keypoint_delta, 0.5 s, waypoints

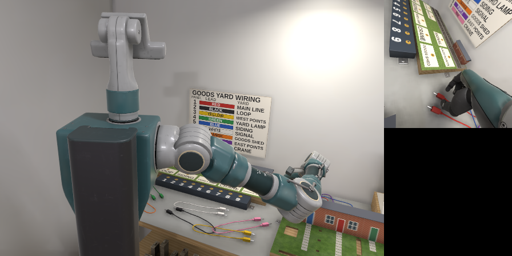R 419 635 1088, 0 100 -1, -34 0 94, 12, tips 15 28 124, 15 66 125, 6 44 74, -10 40 66, -21 39 60. Camera 675, 1 30 95, 100 -2 0

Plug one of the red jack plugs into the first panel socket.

R499524500503501498497500505t500500500i500501500m500500499r500500500l500500500
